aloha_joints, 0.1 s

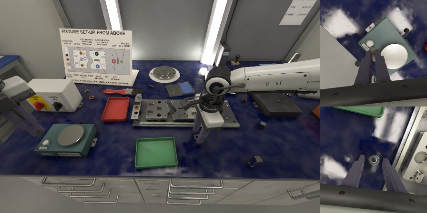R joints 102 35 -115 105 -85 70 -30, 441 -154 28, 0 0 -100, 99 11 0, 44. L joints 116 78 -111 110 96 -92 87, 396 403 128, 0 0 -100, 83 -56 0, 9. Torso joints 378. Base. Head 0 46. Camera 151 0 488, 70 0 -72, 0 -100 0
[2.017, 1.358, -1.931, 1.913, 1.683, -1.612, 1.522, 0.07, 1.779, 0.612, -2.016, 1.824, -1.478, 1.219, -0.522, 0.34, 0.378, 0.000, 0.000, 0.000, -0.002, 0.797]

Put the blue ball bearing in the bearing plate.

[2.017, 1.358, -1.931, 1.913, 1.683, -1.612, 1.522, 0.05, 1.771, 0.610, -2.019, 1.821, -1.485, 1.213, -0.521, 0.34, 0.378, 0.000, 0.000, 0.000, -0.003, 0.797]
